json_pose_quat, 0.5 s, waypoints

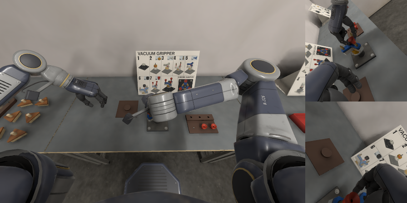R 379 14 162, 8 -10 -99, 92 40 4, 16, tips 16 25 124, 16 67 126, 6 45 63, -10 42 56, -22 42 51. L 390 263 201, 0 0 -100, -9 100 0, 35, tips 16 -22 125, 24 -72 126, 7 -72 125, -10 -40 66, -21 -39 60. Base. Head 0 52. Camera 108 1 586, 61 0 -79, 0 -100 0
{"right": {"position": [0.379, 0.014, 0.162], "rotation": [0.061, 0.550, 0.833, -0.018], "gripper": 0.016, "thumb": [0.016, 0.025, 0.124], "index": [0.016, 0.067, 0.126], "middle": [0.006, 0.045, 0.063], "ring": [-0.010, 0.042, 0.056], "little": [-0.022, 0.042, 0.051]}, "left": {"position": [0.390, 0.263, 0.201], "rotation": [0.000, 0.045, -0.999, -0.001], "gripper": 0.035, "thumb": [0.016, -0.022, 0.125], "index": [0.024, -0.072, 0.126], "middle": [0.007, -0.072, 0.125], "ring": [-0.010, -0.040, 0.066], "little": [-0.021, -0.039, 0.060]}, "base": [0.000, 0.000, 0.000], "head": [0.000, 0.908]}

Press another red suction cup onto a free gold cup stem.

{"right": {"position": [0.379, 0.009, 0.187], "gripper": 0.027, "thumb": [0.015, 0.018, 0.124], "index": [0.016, 0.076, 0.126], "middle": [0.006, 0.044, 0.074], "ring": [-0.010, 0.040, 0.062], "little": [-0.022, 0.041, 0.057]}, "left": {"thumb": [0.015, -0.022, 0.125], "index": [0.024, -0.071, 0.126], "middle": [0.005, -0.071, 0.125], "ring": [-0.010, -0.040, 0.065]}}
